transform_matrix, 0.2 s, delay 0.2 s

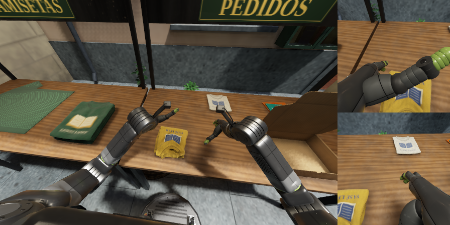R 409 -154 989, 4 50 -86, 86 -45 -22, 96, tips 15 -37 106, 21 129 107, 4 130 109, -13 131 104, -31 125 83. L 408 67 990, 4 -50 -87, -86 -46 22, 96, tips 123 -11 37, 25 -135 106, 4 -132 116, -15 -120 113, -32 -106 98. Base. Camera 73 9 1464, 69 8 -72, 11 -99 0
right matrix: 0.501 0.865 0.039 0.409 0.739 -0.450 0.500 -0.154 0.450 -0.222 -0.865 0.989; gripper: 0.096; thumb: 0.015 -0.037 0.106; index: 0.021 0.129 0.107; middle: 0.004 0.130 0.109; ring: -0.013 0.131 0.104; little: -0.031 0.125 0.083
left matrix: 0.506 -0.862 0.038 0.408 -0.738 -0.455 -0.497 0.067 0.446 0.224 -0.867 0.990; gripper: 0.096; thumb: 0.123 -0.011 0.037; index: 0.025 -0.135 0.106; middle: 0.004 -0.132 0.116; ring: -0.015 -0.120 0.113; little: -0.032 -0.106 0.098
base: 0.000 0.000 0.000

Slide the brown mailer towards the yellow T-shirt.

right matrix: 0.721 0.691 0.058 0.405 0.535 -0.608 0.587 -0.170 0.441 -0.392 -0.807 0.987; middle: 0.004 0.129 0.109; little: -0.031 0.124 0.084
left matrix: 0.726 -0.686 0.057 0.402 -0.534 -0.614 -0.581 0.036 0.433 0.391 -0.812 0.988; index: 0.025 -0.136 0.105; middle: 0.004 -0.139 0.113; ring: -0.016 -0.126 0.111; little: -0.033 -0.111 0.095
